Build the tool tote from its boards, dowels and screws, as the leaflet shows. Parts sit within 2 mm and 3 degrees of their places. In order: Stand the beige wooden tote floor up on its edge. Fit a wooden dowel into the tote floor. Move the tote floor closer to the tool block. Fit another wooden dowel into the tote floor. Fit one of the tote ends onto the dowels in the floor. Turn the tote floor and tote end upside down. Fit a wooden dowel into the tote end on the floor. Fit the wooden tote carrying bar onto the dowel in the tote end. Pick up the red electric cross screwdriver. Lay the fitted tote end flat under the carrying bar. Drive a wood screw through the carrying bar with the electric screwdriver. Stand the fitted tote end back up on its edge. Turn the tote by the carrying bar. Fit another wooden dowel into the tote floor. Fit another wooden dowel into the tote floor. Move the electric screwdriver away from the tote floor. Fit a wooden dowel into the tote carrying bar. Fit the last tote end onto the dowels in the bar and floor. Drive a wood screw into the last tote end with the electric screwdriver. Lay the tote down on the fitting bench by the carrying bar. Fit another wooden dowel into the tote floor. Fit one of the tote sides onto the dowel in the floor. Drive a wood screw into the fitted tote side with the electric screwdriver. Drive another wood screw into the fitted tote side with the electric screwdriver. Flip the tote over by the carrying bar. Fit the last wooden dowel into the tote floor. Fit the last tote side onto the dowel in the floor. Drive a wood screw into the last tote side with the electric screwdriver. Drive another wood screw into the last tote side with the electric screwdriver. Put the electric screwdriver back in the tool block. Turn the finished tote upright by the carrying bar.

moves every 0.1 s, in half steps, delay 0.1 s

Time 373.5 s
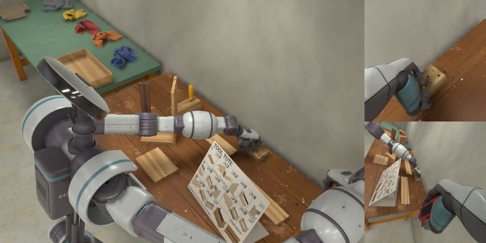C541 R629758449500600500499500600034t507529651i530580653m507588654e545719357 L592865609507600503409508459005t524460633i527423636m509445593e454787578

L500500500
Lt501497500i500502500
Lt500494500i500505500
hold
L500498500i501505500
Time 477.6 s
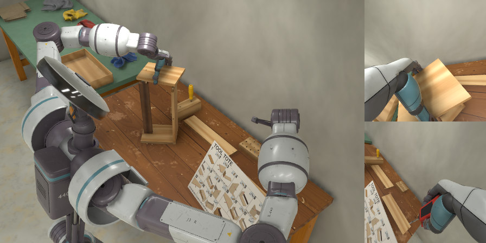C541 R592745501500600500549500587034t507529651i532579653m508588654e551707368 L472756639494600501469499405119t521521647i530355643m506356647e350696621

L465502541500472503500e494496498
L473508533502478501500
L480522520502484501500
L488534513502490501500
L493542510
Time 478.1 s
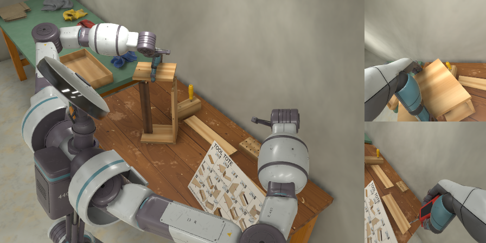C541 R592745501500600500549500587034t507529651i532579653m508588654e551707368 L465759647494600500489499401119t521521647i530355643m506356647e348697621

L496548505
L498544499
L500536497500500500500
L500526497e502502501
hold
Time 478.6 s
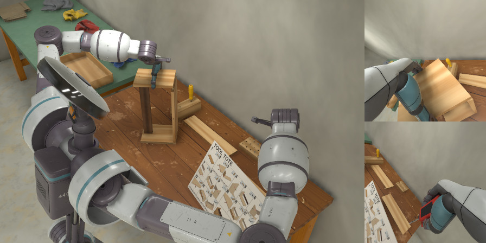C541 R592745501500600500549500587034t507529651i532579653m508588654e551707368 L464770648493600500490499400119t521521647i530355643m506356647e349701622

L500500500
hold
hold
L502504501
L505510504503498500500
L504514505
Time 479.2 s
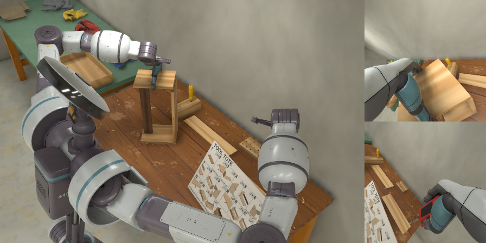C541 R592745501500600500549500587034t507529651i532579653m508588654e551707368 L464771648493600500490499401119t521521647i530355643m506356647e349701622

Rt515547483 L500512503
L500508500
L498506499
hold
hold
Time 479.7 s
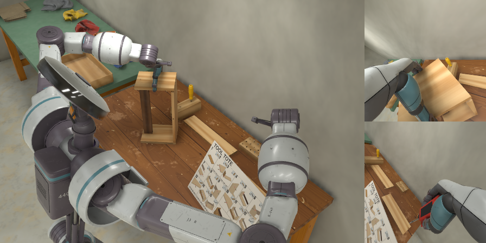C541 R592745501500600500549500587034t508529652i532580653m508588654e551707368 L465774649493600501491500400119t521521647i530355643m506356647e351702622

hold
hold
L500500500
hold
hold
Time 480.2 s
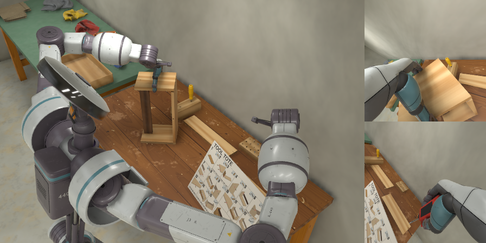C541 R592745501500600500549500587034t508529652i532580653m508588654e551707368 L465775649493600501491500400119t521522646i530356643m506356648e351702622

L499500502
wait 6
L499500502
hold
L497500500
hold
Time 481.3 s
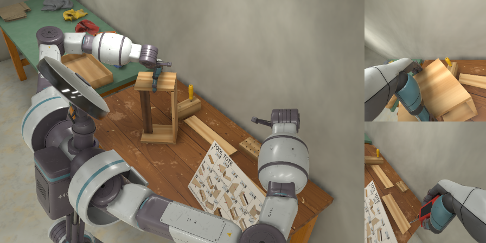C541 R592745501500600500549500587034t508529652i532580653m508588654e551707368 L465775649493600501491500400119t521522646i530356643m506356648e351702622

L498500499
L500500497
hold
L501500498
L503500500
Rt513547483m499481493 L503500502
L502500504
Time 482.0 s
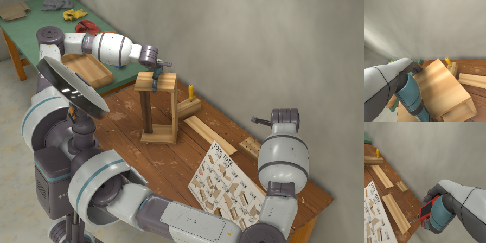C541 R592745501500600500549500587034t508529652i532580653m508588654e551707368 L465775649493600501491501400119t520522646i530356643m506356648e351702622

L501500506t502485504i499503501m501511502
L499500504
L496500505
L495500504
L494500501
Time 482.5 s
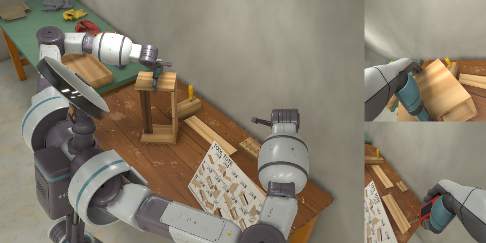C541 R592745501500600500549500587034t508529651i532580653m508588654e551707368 L465775649493600501490500400119t521522646i529356643m506357647e351702622

L494500498
L495500496t498485505
L496500495
L500500497
L502502501
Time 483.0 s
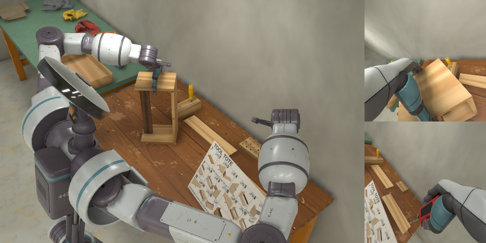C541 R592745501500600500549500587034t508529651i532580653m508588654e551707368 L465775649493600501491501400119t523522646i529356643m507357647e350702622

hold
L500504503
L500506503
L499508502t498485504i501503502
L499508502
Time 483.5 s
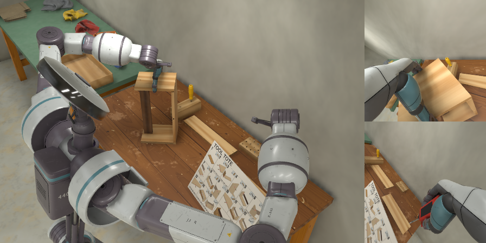C541 R592745501500600500549500587034t508529651i532580653m508588654e551707368 L465775649493600501491500400119t522522646i529356643m506357647e351702622

Rt512547483 L499508502
L499508502
hold
hold
hold
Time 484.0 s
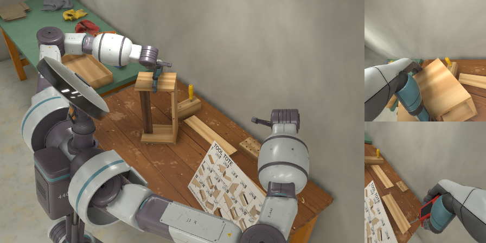C541 R592745501500600500549500587034t507529651i532580653m508588654e551707368 L465776649493600501491501400119t521522646i530355643m506357647e351703622

hold
L499504502
L499502502t497488504i500503501m500508502
Lt500496501i500501500m500503501e501490498
L499502502t500501500i500499500m500499500
Lt499500499i500499499m500499499
Lt499500500i500499499m500499499
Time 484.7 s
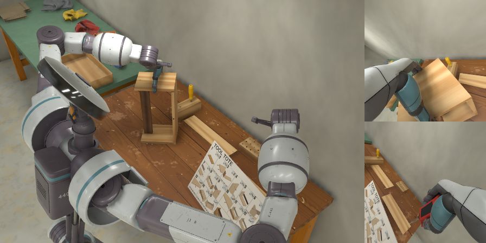C541 R592745501500600500549500587034t507529651i532580653m508588654e551707368 L465776649493600501491500400119t521524645i530354642m506355646e351701622

Lt503501499i500498498m500499498
Lt500503499i500496497m500497497
Lt499509495i500493494m500492493
Lt497511491i500492493m500491492
Lt499509493i500494495m500494494
Lt501504496i500497499
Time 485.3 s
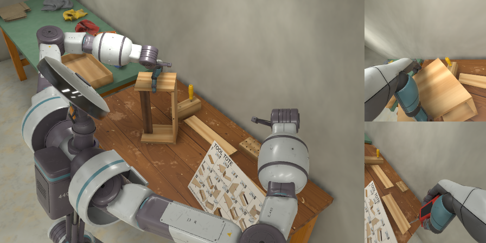C541 R592745501500600500549500587034t507529651i532580653m508588654e551707368 L465776649493600501491500400119t520535639i530347636m506347639e351701622

Lt501501498i500501501
Lt501501499i500502502
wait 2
L500488500
L500476500
L500466500
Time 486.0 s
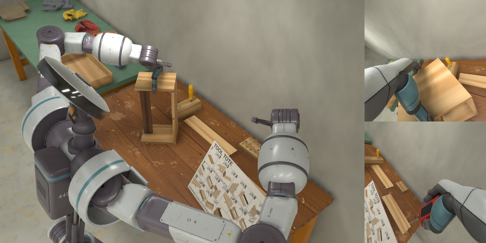C541 R592745501500600500549500587034t507529651i532580653m508588654e551707368 L465774649493600501491500400119t521537636i530347637m506346637e351701622

L500468500t500499502i500501501m499501501
L506476499t500495505i500505505m499505505
L510484500t500491506i500508507m500508507
L513492500500500497500t500489507i500511508m500510508
L513494500i500511508m500511508
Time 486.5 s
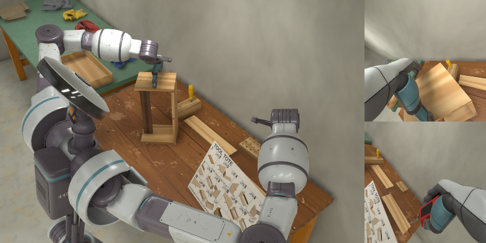C541 R592745501500600500549500587034t507529651i532580653m508588654e551707368 L466768649493600501491500400119t521533640i530351641m506350641e351700622

L511496498t500495504i500511508m500511508
L513496500500500497500t500498502i500511507m500512507
L513496500t500498501i500512506m500512505
L513496500500500497500t500497502i500512504m500512503
L513496500500500497500t500494504i500512503m500511502
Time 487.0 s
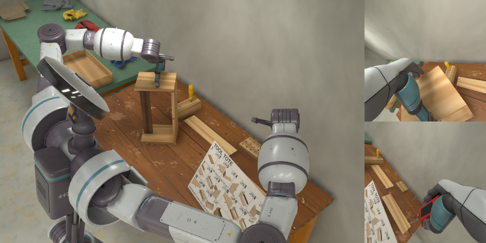C541 R592745501500600500549500587034t507529651i532580653m508588654e551707368 L470767649496600500491500400119t521524646i530367652m506368653e353699622

L513498500500500497500t500491505i500509501m500509501
L511498498500500497500t500489505i500508500m500509500
L511498498t500488504i500508500m500510500
L513498500500500497500t500489502i500504500m500505500
L513498500t500491501i500504500m500504500
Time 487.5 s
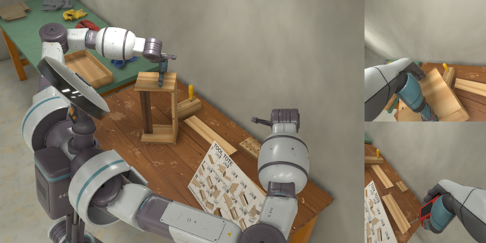C541 R592745501500600500549500587034t507529651i532580653m508588654e551707368 L473766648498600500491500400108t521512652i529384655m506383654e355698623

L510504500500500497500t500491500
L508510499i500499500m500501500
L503516500t500489502i500508501m500505500
L500516500t500501500i500501500m500501500e500498500
L500518500t500499500
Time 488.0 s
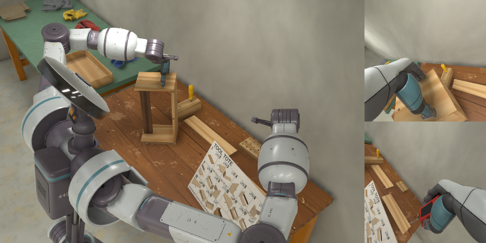C541 R592745501500600500549500587034t507529651i532580653m508588654e551707368 L476768648499600500491500400090t521498654i529387655m506388654e357699623

L500518500t500493500i500503500m500502500
L500524500t501475500i500515500m500508500
L500530500t502462497i500524499m500512499
L499536502t502467497i500520499m500510499
L496542505t502479497i500509499m500502499
